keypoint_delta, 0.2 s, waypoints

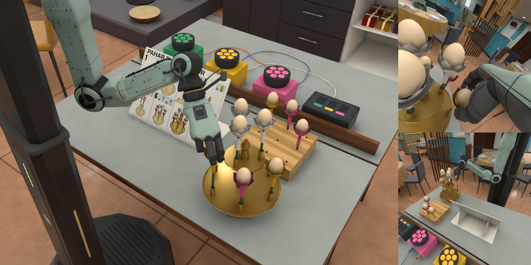R 42 791 825, 15 99 2, 19 -1 -98, 51, tips 20 20 148, 30 90 150, 8 89 149, -13 52 67. Base. Camera 1060, 0 66 75, 100 0 0

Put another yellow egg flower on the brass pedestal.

R498502500504500485499500514t501516497i499490498m500493498r500500500 B500500500
